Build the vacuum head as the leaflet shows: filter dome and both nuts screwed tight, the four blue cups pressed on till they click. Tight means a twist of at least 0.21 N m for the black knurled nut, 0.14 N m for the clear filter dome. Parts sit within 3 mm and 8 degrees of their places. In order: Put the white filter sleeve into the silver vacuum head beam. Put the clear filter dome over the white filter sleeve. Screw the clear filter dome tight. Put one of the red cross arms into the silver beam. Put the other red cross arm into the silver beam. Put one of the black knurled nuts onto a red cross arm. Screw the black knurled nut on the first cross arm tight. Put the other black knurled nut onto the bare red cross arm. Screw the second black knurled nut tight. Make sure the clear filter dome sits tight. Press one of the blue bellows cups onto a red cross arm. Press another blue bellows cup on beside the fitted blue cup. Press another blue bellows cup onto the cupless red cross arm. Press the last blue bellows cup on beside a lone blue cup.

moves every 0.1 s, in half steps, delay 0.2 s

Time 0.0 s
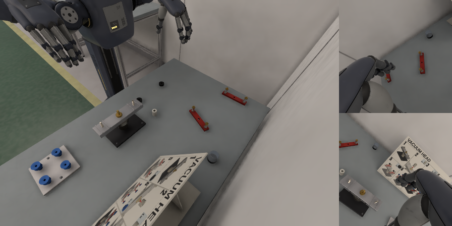C552 R431559348500600500582500443096t515488623i521606624m504606625r487607622l472604602e338537381 L505569396500600500418500557096t515512623i521394624m504394625r487393622l472396602e519540481

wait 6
B502500504
B507500516
B514500533
R510502499 L508502501 B520501548
B525501559
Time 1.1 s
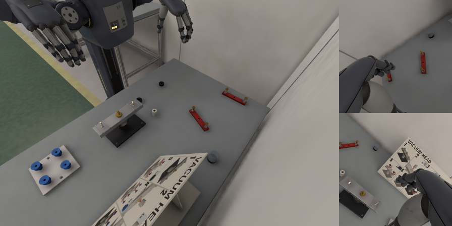C552 R436559348501600500584499445096t515488623i521606624m504606625r487607622l472604602e345537376 L508568398500600500416500555096t515512623i521394624m504394625r487393622l472396602e522540485

R508500503 L508502503 B528502565
B529502567
B527502564
B524501555
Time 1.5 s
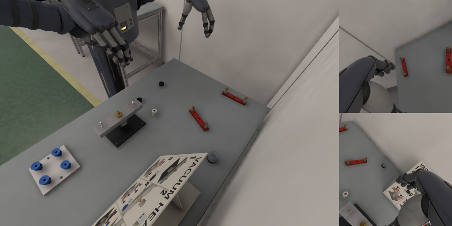C552 R473559350500600500592500462096t515488623i521606624m504606625r487607622l472604602e379536360 L534569413500600500408500538096t515512623i521394624m504394625r487393622l472396602e531540501

B519501543
B512501528
R492498497 B505500512
L492496497
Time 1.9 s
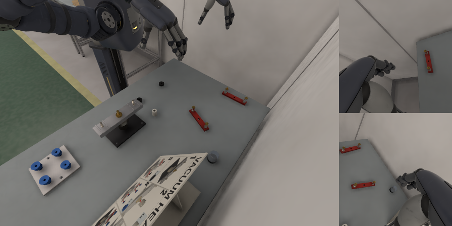C552 R503559357500600500597500476096t515488623i521606624m504606625r487607622l472604602e404536352 L553569428500600500403500524096t515512623i521394624m504394625r487393622l472396602e535541513

hold
hold
hold
hold
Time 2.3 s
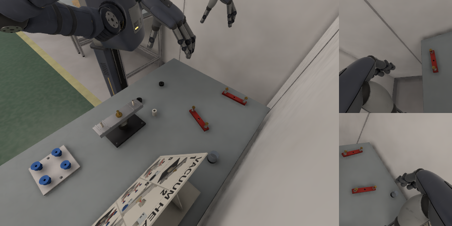C552 R503559357500600500597500477096t515488623i521606624m504606625r487607622l472604602e404536352 L553568428500600500403500523096t515512623i521394624m504394625r487393622l472396602e535540513

hold
hold
R498500500 L498500500
hold
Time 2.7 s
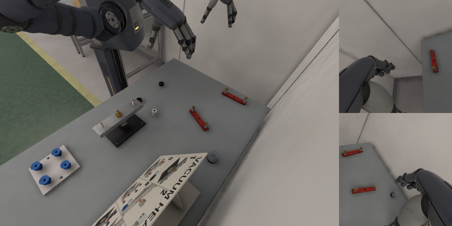C552 R503559357500600500597500477096t515488623i521606624m504606625r487607622l472604602e404536352 L553568429500600500403500523096t515512623i521394624m504394625r487393622l472396602e535540513

hold
Ri499500500m500493500r500499500
Ri497500500m500467494r500480501l501492504
Ri495500500m501444473r501448487l503463506
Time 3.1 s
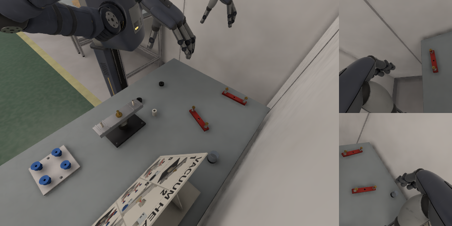C552 R503559357500600500597500477096t515488623i521606624m504606625r487607622l472604602e404537352 L553569429500600500403500523096t515512623i521394624m504394625r487393622l472396602e535540513

Ri495500500m502448456r502437457l507439486
Rm501471460r502457447l507445457
Rr502485460l504472453
Rm501497492r501498486l501496471
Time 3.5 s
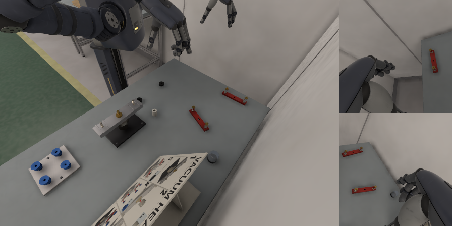C552 R503559357500600500597500477073t515488623i516605624m505547592r489545595l475553601e404537352 L553569429500600500403500523096t515512623i521394624m504394625r487393622l472396602e535540513

Rm501499494r500500498l500501493
Rr500500498l501500498
Rr500500498l500500498
Rr500500498l500500498
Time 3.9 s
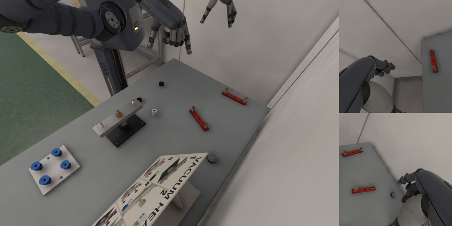C552 R503559357500600500597500477071t515488623i515605624m506543576r490540570l479539562e404537352 L553569429500600500403500523096t515512623i521394624m504394625r487393622l472396602e535540513

Rr500500498
hold
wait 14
R496512502t500505502i500489502
R492528501500498500500t500512502i500483502
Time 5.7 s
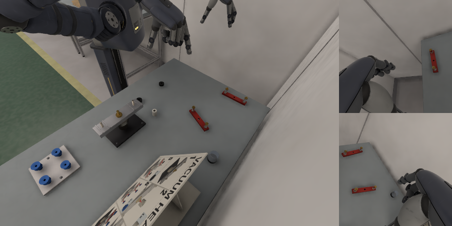C552 R503559357500600500597500477072t515488623i515605624m507543574r490540566l479539560e404537352 L553569429500600500403500523096t515512623i521394624m504394625r487393622l472396602e535540513

R490544501500496500500t500511501i500484501
R488558503500496500500t500512500i500489500
R483572507500496500500t500509500i500490500e472530502
R479580510500496500500t500511500i500495500e465520511
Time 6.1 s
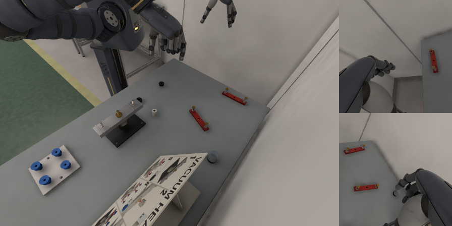C552 R501568357500600500598500479050t515500625i515587625m507543574r490540566l479539560e401544350 L553569429500600500403500523096t515512623i521394624m504394625r487393622l472396602e535540513

R477584510500494500500t500510500i500496500e460508519 L500498502
R479586510500494500500t500509499i500491499r500500499l500501499
R481586509500494500500t500500499i500499500
R481584509500494500500t500505500i500494500
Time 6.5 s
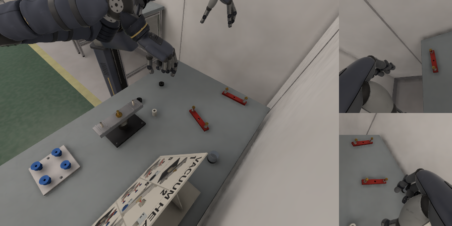C552 R497587359500600500599500483034t515512624i515580625m507543574r490540566l479539560e393546354 L553568429500600500403500523096t515512623i521394624m504394625r487393622l472396602e535540513

R481584509500494500500t500500501i500504500l500500501
R481586509500496500500t500501500
R484588505500496500500
R486586501498494500500
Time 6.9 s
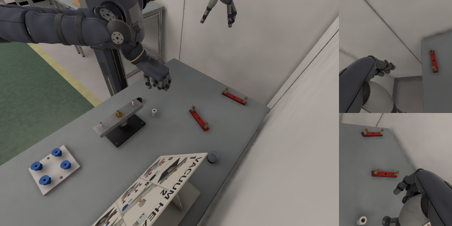C552 R493606361500600500599500487032t515514625i515579625m507543574r490540566l478539560e390545356 L553568429500600500403500523096t515512623i521394624m504394625r487393622l472396602e535540513

R486576503498494500500
R485560507500496500500
R487544507
R492528505500498500500
